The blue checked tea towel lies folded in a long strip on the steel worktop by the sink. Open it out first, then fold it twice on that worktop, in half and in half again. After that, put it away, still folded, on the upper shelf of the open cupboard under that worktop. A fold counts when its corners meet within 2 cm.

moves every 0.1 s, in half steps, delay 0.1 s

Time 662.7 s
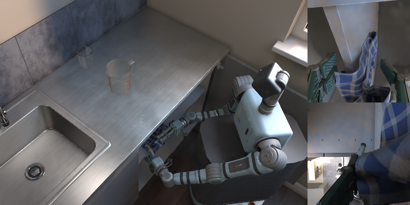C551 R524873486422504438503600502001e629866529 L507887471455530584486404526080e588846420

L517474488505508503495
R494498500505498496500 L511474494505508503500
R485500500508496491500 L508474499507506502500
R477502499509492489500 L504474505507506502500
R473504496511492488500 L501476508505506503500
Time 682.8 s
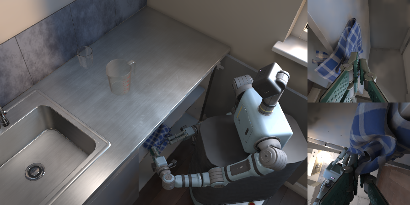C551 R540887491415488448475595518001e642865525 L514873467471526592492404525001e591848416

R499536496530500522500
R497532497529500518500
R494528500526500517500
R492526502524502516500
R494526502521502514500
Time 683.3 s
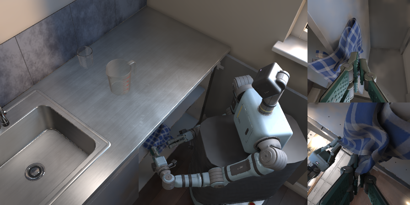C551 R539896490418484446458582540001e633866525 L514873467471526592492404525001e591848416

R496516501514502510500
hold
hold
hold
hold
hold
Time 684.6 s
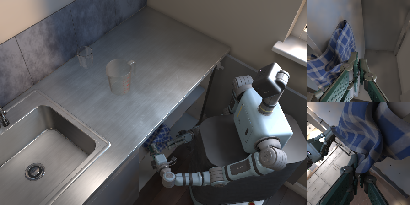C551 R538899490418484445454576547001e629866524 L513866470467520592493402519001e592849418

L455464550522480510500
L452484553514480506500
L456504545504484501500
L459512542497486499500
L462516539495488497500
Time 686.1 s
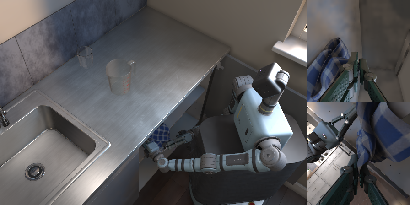C551 R538899490418484445454576547001e629866524 L498871487451519585491402517001e580834427

L524520476499506498500
L526520475499506498500
L530516474499508498500
L531512471498510501500
L531510471500510500500
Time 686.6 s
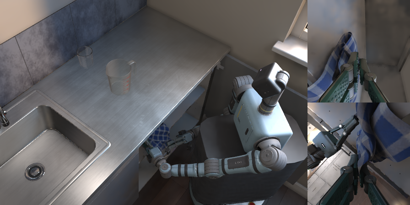C551 R538899490418484445454576547001e629866524 L504876481455522587489402519001e586843425

L532510469500510500500
L533510471500512500500
L530510474500510500500
L520506483500508500500
L508502493
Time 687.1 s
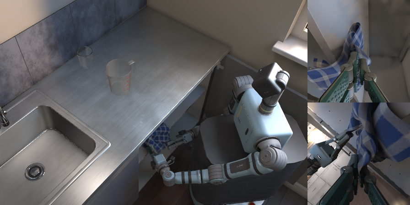C551 R538899490418484445454576547001e629866524 L512879473463523590491403521001e591848420

hold
hold
R505496496500498500526
R509492495
R511490494502500499500
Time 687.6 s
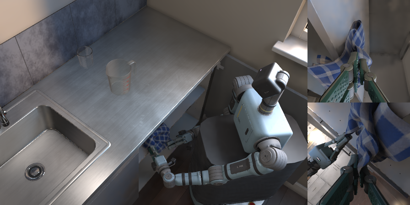C551 R539898490418484445454576546002e629866524 L513879472464523591491403521001e591848419

R509492495
R506502498506500498500
R504514501510498497500
R501522502511498496500
R499522503513500496500
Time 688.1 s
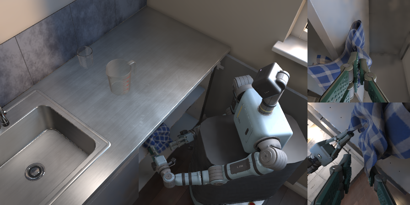C551 R541898489418488444455574550028e633866525 L513879472464523591491403521001e591848419

R501522504513500494500
R505522503513500494500
R517516495509498495500
R528510489505496496500
R522504491
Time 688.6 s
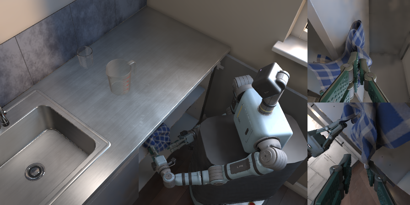C551 R542904489418497443458571557028e634866525 L513879473464523591491403521001e591848419

hold
hold
R500500500
hold
hold
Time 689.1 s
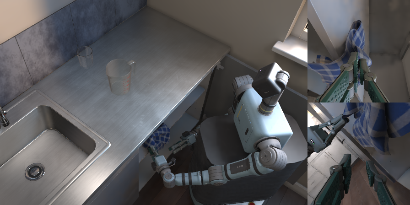C551 R545904488419498441458571557028e636866525 L513879472464523591491403521001e591848419

hold
hold
hold
hold
hold
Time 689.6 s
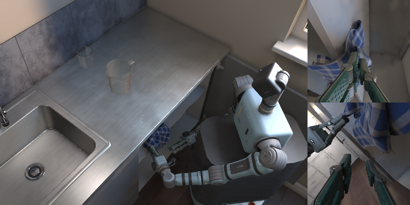C551 R545904488419498441458571557028e636866525 L513879472464523591491403521001e591848419

hold
hold
hold
hold
hold
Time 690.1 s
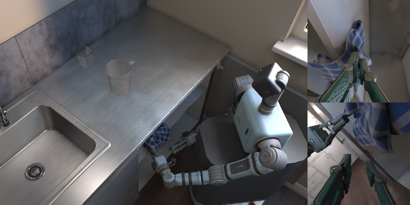C551 R545904488419498441458571557028e636866525 L513879472464523591491403521001e591848419

hold
hold
hold
hold
hold
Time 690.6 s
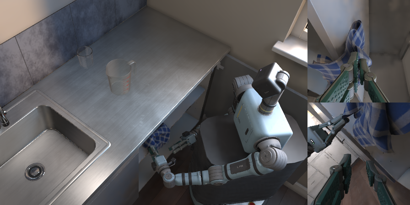C551 R545904488419498441458571557028e636866525 L513879472464523591491403521001e591848419

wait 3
R499484496491498490503
R499468490480496483500
R498460488475498481500
R498460488475498481500
R496460489475496481500
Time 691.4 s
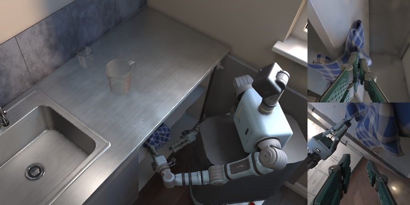C551 R544898486420500440466582546031e640865525 L513879473464523591491403521001e591848419

R496460489475496481510
R492456496474500477500
R488454502475502474500
R485452507476504472500
R485452507476504472500
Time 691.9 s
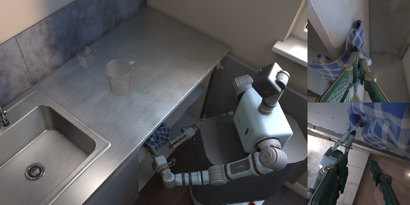C551 R542887485420504440485595526041e644864526 L513879472464523591491403521001e591848419

R485452507476506472500
R483452507474506472500
R483452507474506472500
R483454507476506472510
R482466510479512473500
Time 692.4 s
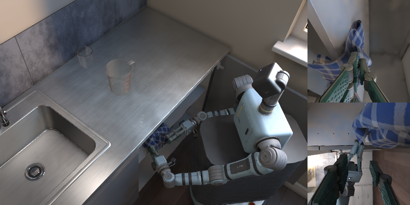C551 R538875487420513442512599505041e644863530 L513879472464523591491403521001e591848419

R481478512481516473500
R479486513483520472500
R478488515483520472500
R480488515483520472500
R480486515485522471500
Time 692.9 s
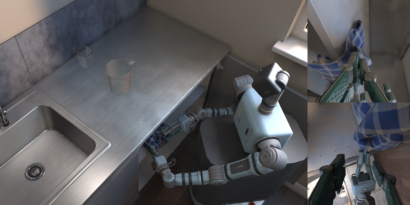C551 R533870491417525451536592486051e640864530 L513879472464523591491403521001e591848419

R480488515485522471500
R478488515484522469500
R479488513485520471500
R479488513485520471500
R480486515483520472500
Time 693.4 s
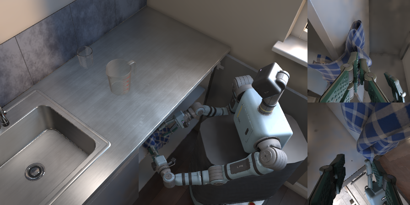C551 R527866495417541461554577465051e631866527 L513879473464523591491403521001e591848419

R481486514485520473500
R488492508491512484500
hold
hold
R502500499502500499500
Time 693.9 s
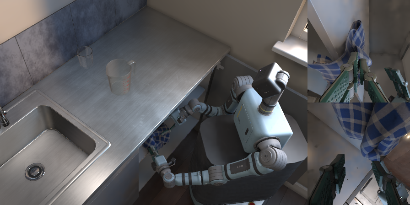C551 R524864497420550466560564453051e621866527 L513879473464523591491403521001e591848419

hold
R500500500500500500500
hold
hold
R487502512495510491510
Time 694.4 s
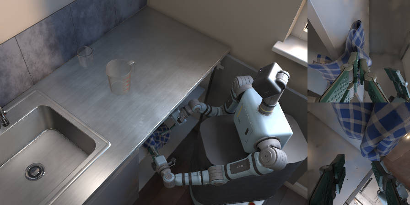C551 R524864497420550466560564453051e621866527 L513879472464523591491403521001e591848419

R472504524488522483500
R465506528486526481500
R465506528486526481500
R467506529487526479500
R467506529487528479500
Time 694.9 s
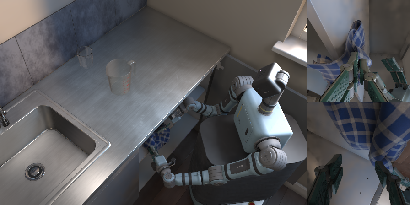C551 R517866503423559475558549435061e612865528 L513879472464523591491403521001e591848419

R467504527488528481500
R467504527486526481500
R467504527485526480500
R467508529487526479500
R468520525491526480500
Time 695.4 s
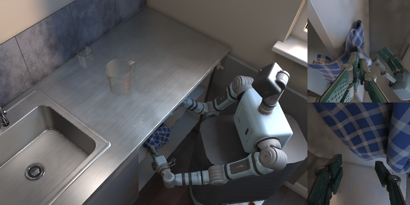C551 R508868511430570484548529417061e599860529 L513879473464523591491403521001e591848419

R467532523493524479500
R465538522493524477500
R471538520495520478500
R483530512498512488500
R495524504
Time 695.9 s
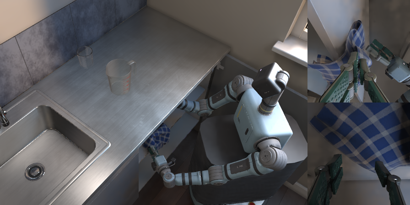C551 R499876516443582492535515408061e587854527 L513879473464523591491403521001e591848419

R502520499
R502520499
R500520500
R500518500
R502512499
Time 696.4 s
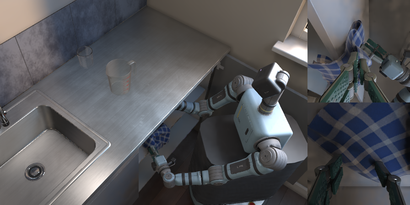C551 R499882517443582492534515407061e588855527 L513879472464523591491403521001e591848419

hold
hold
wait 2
R500504500
R500510500
R500510500
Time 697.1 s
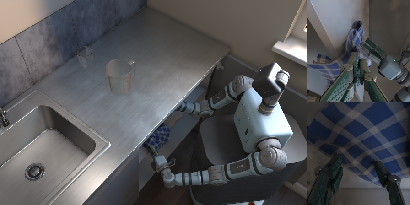C551 R499883516443582492534515407061e589855526 L513879472464523591491403521001e591848419

R501508502
R501506502
hold
hold
R499506503
R495506510
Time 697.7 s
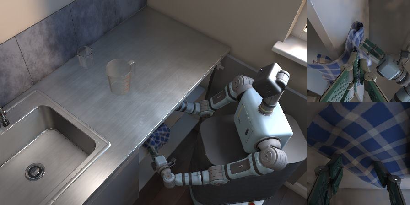C551 R499884516443582492534515407060e589856527 L513879472464523591491403521001e591848419

R491506518
R488506521
R488506521502502499500
R488506523
R488506523
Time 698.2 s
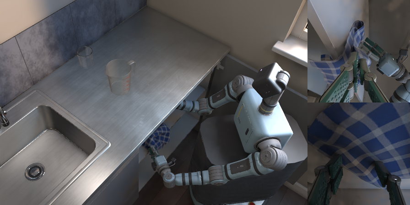C551 R497884520443582491534514407061e587854529 L513879472464523591491403521001e591848419

R488506521
R490506520
R494506514
hold
hold
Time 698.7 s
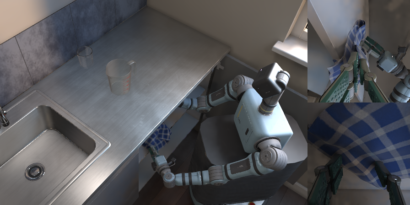C551 R495884524443582492534514407061e585852532 L513879472464523591491403521001e591848419

hold
hold
hold
hold
R498492501
R498480501
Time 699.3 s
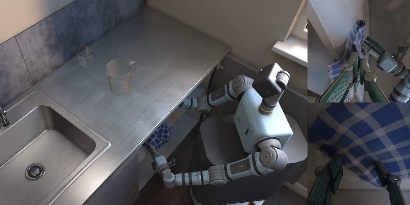C551 R495884524443582492534514407061e586852532 L513879472464523591491403521001e591848419

R498474501504500499500
R501468497503498501490
R511464482504488507500
R521458468504478513500
R527456458505472517500
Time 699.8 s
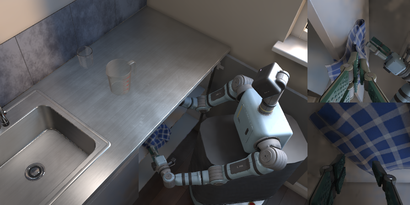C551 R496876522441580491538518409051e585852532 L513879473464523591491403521001e591848419

R528458456505470517490
R527476452504468513500
R527492447504466511500
R529500445503464510500
R529500445505464509500
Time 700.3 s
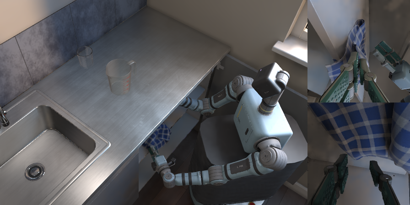C551 R504869510435572478558529424041e592857531 L513879472464523591491403521001e591848419

R528500443505464509500
R531500444503464510500
R531500444503464510500
R528500449503466510500
R517500467502478506500
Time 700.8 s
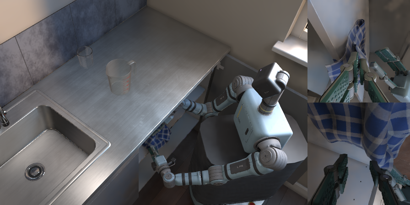C551 R511869496438568461576538447041e597860527 L513879473464523591491403521001e591848419

R506500486
hold
hold
R498508494499498498500 L499506496
R496514487499496496500 L498512492497500499500
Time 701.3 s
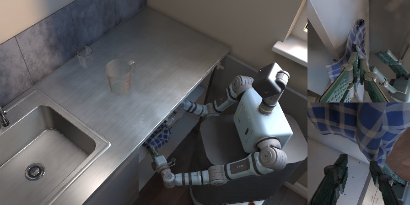C551 R513869493440568457578540452041e598861525 L513879472464523591491403521001e591848419

R493516485499496496500 L497514490
R493516485499496496500 L497514490496502499500
R493516485 L498516492496502499500
R494514487499498496500 L498514492
R497510490 L498508494497500499500
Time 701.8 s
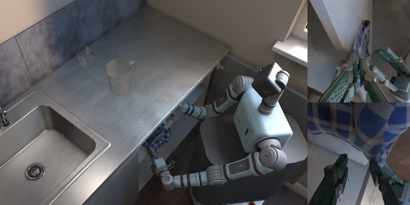C551 R511873489443569455581536454041e597860522 L512883470465525590491403523001e588846417

R499502496
hold
L500500500
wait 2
R496502495
R490504488502498499500
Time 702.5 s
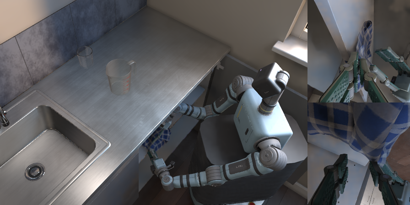C551 R510874488444569454582535454041e596860521 L512884470465526590490403524001e587845417

R488506487501498497500
R490506488501498497500
R495510491
R499514496
R502516499
